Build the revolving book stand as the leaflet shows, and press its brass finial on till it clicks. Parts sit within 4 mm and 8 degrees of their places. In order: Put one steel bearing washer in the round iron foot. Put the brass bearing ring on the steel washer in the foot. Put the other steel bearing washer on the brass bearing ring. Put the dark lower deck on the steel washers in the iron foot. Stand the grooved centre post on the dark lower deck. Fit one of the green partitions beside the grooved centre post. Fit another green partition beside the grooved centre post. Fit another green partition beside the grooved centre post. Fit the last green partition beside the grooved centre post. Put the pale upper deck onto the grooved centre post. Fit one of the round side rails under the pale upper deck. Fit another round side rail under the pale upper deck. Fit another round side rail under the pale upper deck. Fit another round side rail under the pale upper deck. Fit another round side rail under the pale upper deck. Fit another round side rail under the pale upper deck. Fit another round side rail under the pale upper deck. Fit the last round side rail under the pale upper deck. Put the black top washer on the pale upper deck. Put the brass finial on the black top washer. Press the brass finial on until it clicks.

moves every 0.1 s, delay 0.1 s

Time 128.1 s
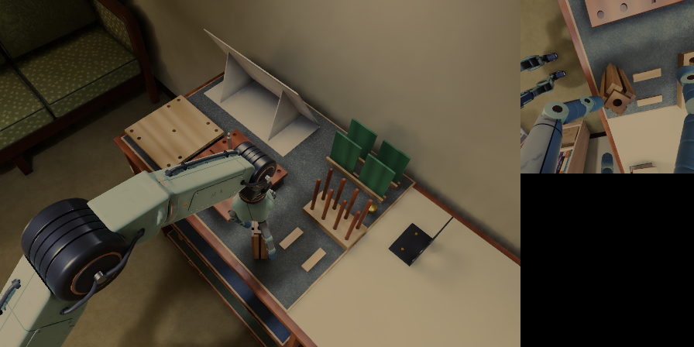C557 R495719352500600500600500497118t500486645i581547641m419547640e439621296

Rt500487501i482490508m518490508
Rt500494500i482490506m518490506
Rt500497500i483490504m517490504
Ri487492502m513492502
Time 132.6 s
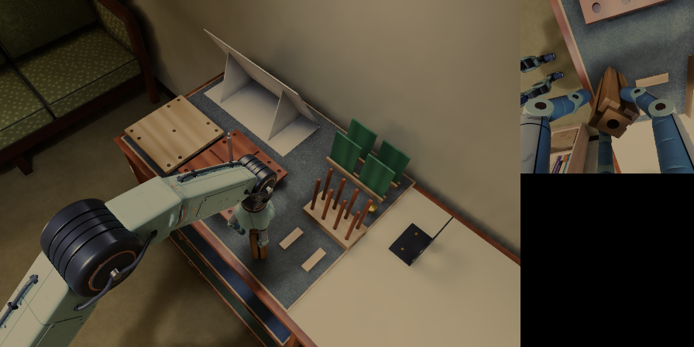C557 R495728353500600500600500497046t500468647i527512651m472512651e440624298

R479469506500496500500
R470468509500493500500
R464468511500491500500
R462468511500490500500
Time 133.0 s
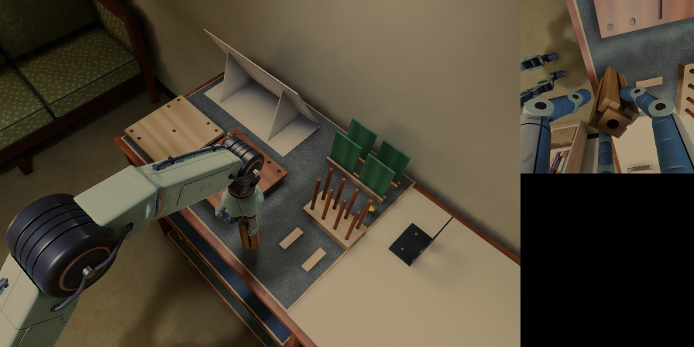C557 R485714356500600500600500504046t500468647i527512651m472512652e431614295

R462468511500489501500
R462467511499488501500
R463468511499488500500
R462467511500487500500
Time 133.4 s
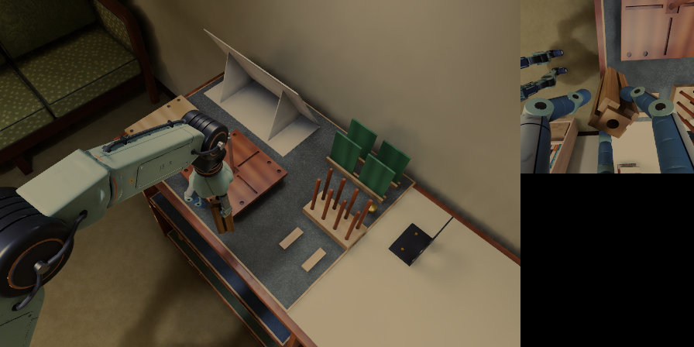C557 R468700361500600500598500521046t500468647i527512651m472512652e421607293

R462467511500486501500
R462467511500487501500
R463468511500487501500
R462467512500487501500
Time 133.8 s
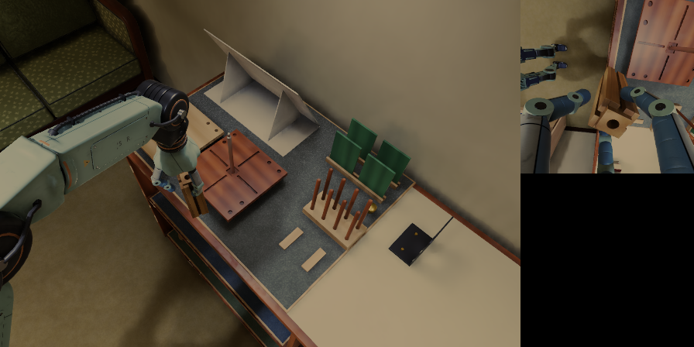C557 R454688365500600500592500538046t500468647i527512651m472512652e414603290

R462468511500487500500
R462467511500487500500
R463468511500489501500
R463468512500490501500
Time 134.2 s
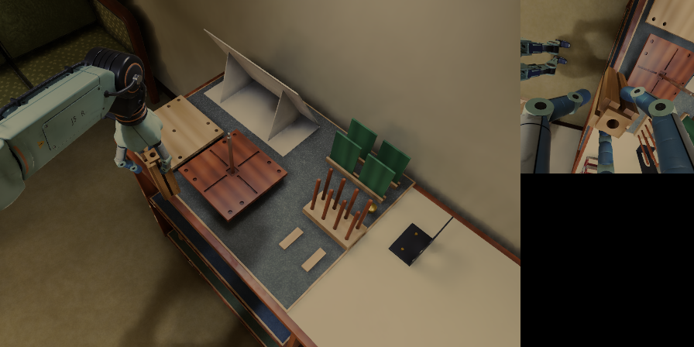C557 R437673370501600500583499556046t500468647i527512651m472512652e407599289

R464469511500491500500
R470475509500493500500
R479482506500495501500
R490490503
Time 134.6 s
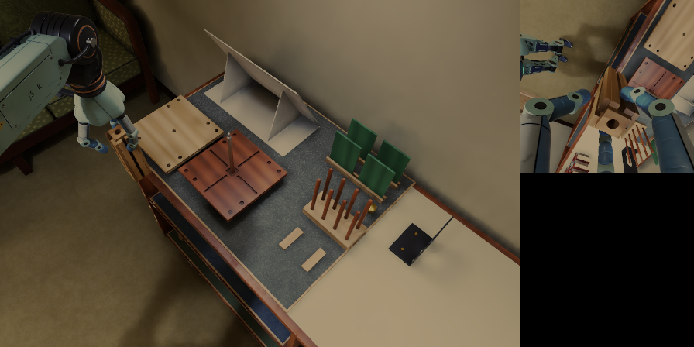C557 R422661375501600500575499566046t500468647i527512651m472512652e401599289

R497496501
hold
hold
B503500500
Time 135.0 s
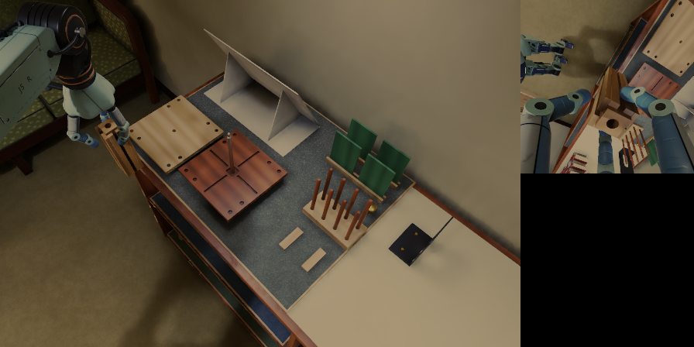C557 R419658375500600500573500568046t500468647i527512651m472512652e401599290

B512498500
B524496500
B537493500
B547492500
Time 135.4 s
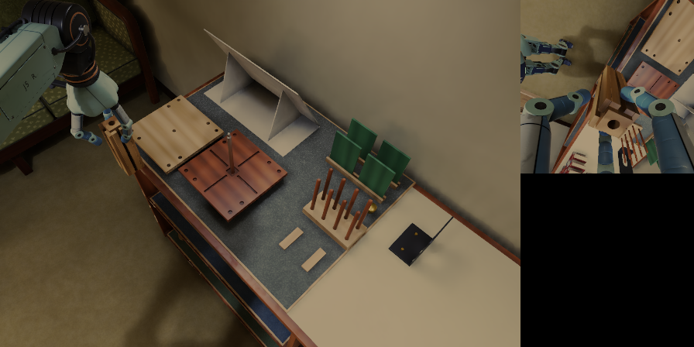C557 R422658378500600501573500568046t500468647i527512651m472512652e405599293

B555491500
B560490500
B563489500
B563489500
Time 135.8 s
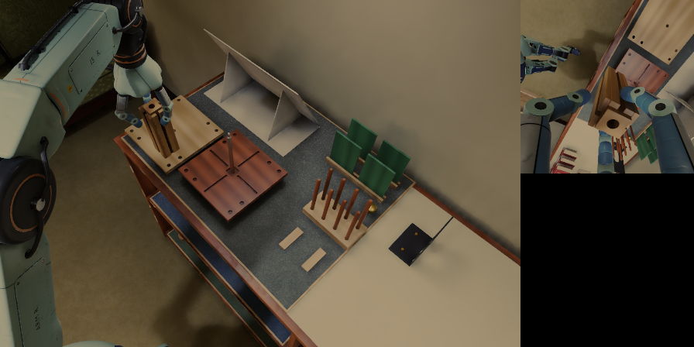C557 R442658391500600500573500568046t500468647i527512651m472512652e424599306

B561489500
R500500500 B554490500
B545492500
B535494500
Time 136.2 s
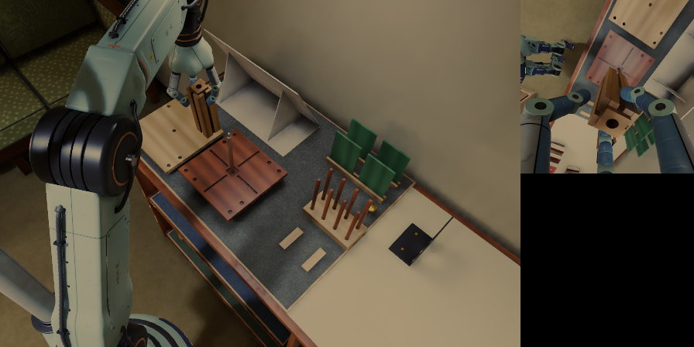C557 R468659408499600500573500568046t500468647i527512651m472512652e450599323

R496498498500500499500 B524496500
R498498499 B512498500
hold
hold
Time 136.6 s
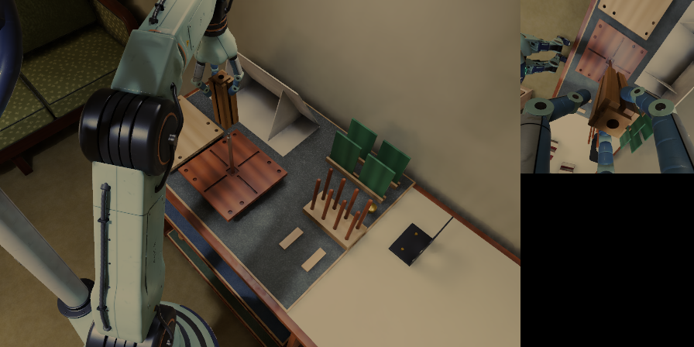C557 R475659413500600500573500568046t500468647i527512651m472512652e456599327

hold
hold
hold
hold
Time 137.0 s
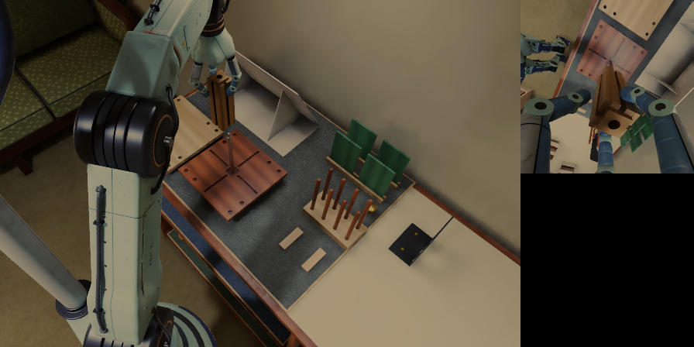C557 R474658412500600500573500568046t500468647i527512651m472512652e456599327

hold
R499508499
R500516500
R500517500
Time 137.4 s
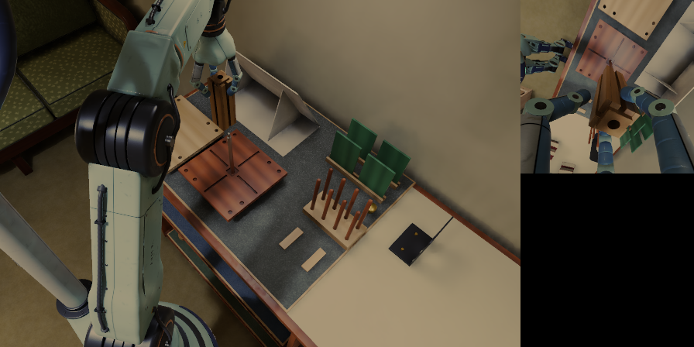C557 R474660412500600500573500568046t500468647i527512651m472512652e456599327

R500513500
R500508499
hold
R500499500
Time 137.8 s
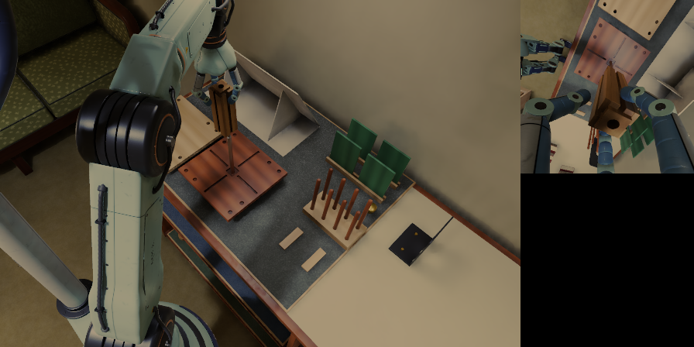C557 R474666412500600500573500568046t500468647i527512651m472512652e456599326

hold
R500500501
R503506504498500502500
R505512507496500503500
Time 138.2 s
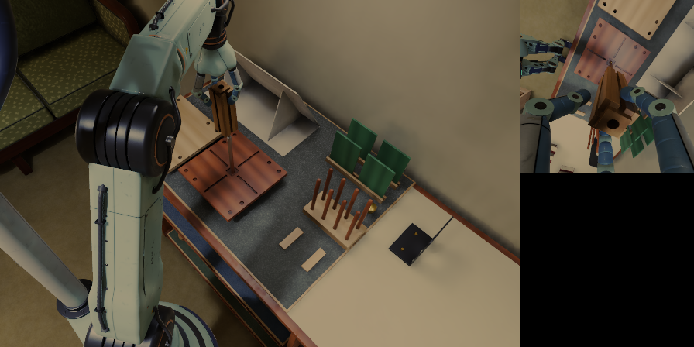C557 R474666412500600500573500568046t500468647i527512651m472512652e456599327

R504515506496500502500
R501514503
R499514500
R499516499
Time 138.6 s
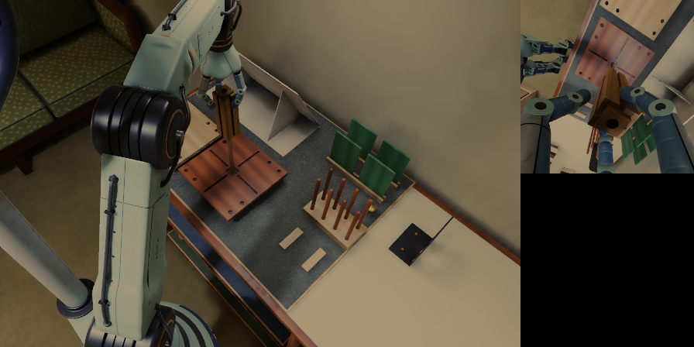C557 R476673414497600495573505568046t500468647i527512651m472512652e458603332

R500523500
R501531500
R500538500
R500540500
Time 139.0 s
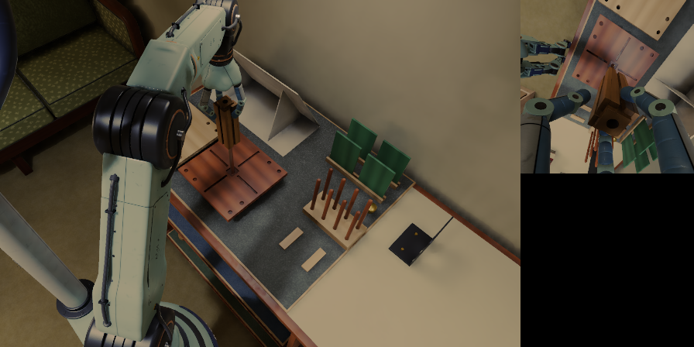C557 R476682414497600495573505568046t500468647i527512651m472512652e458604333

R500541500
R500541500
R500540500
R500538500
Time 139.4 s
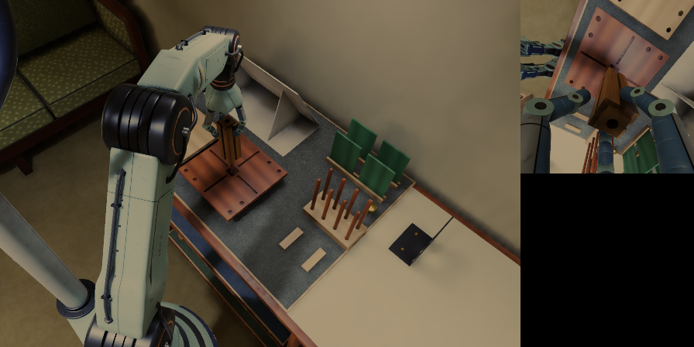C557 R476703414497600495573505568046t500468647i527512651m472512652e459608339

R500531500501500500500
R500523500
R499515500
R500510500
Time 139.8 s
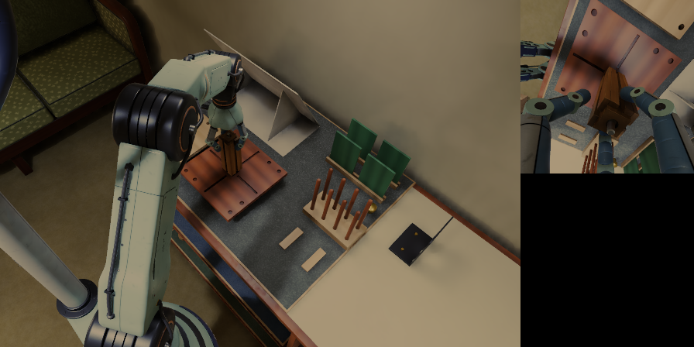C557 R476714414497600496573505568046t500468647i527512651m472512652e460610341

R500505501
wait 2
R500500500i489498497m512497497
Rt500493502i497502500m505501500
Rt500478504i515512502m487512502
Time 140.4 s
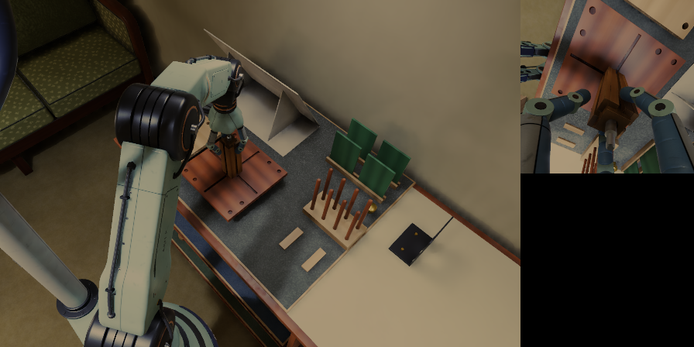C557 R476717414497600496573505568046t500468647i527512651m472512652e460611342

Rt500462502i533523499m468523498
Rt500460497i541526495m460526494
Rt500473496i531519493m469519493
Rt500487497
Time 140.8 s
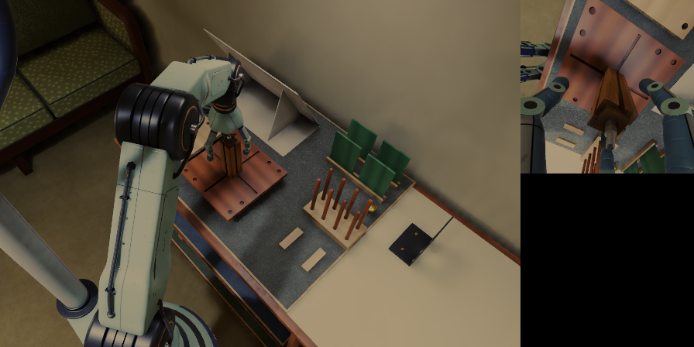C557 R476717414497600496573505568114t500431650i555531652m445531652e460611342

Rt500495499
Rm498501499
hold
R500498500t500506500i494497500m505497500
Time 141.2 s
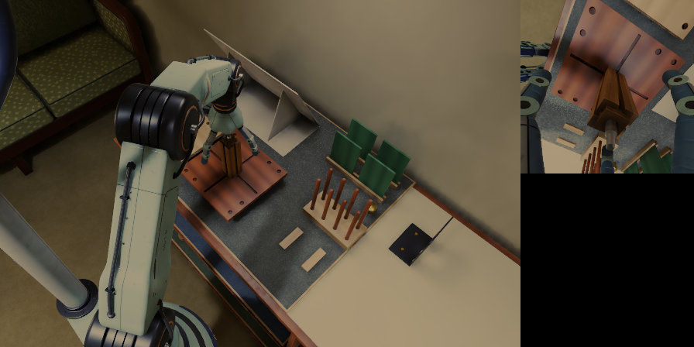C557 R476717414497600496573505568142t500418647i570541646m429541647e460611342

R500485501t500513500i489494500m510494500
R502471501t500512500i490494500m510494500
R511462499501500500500t500509500i490494500m509495500
R522460497503500500500t500506500i490494500m509495500
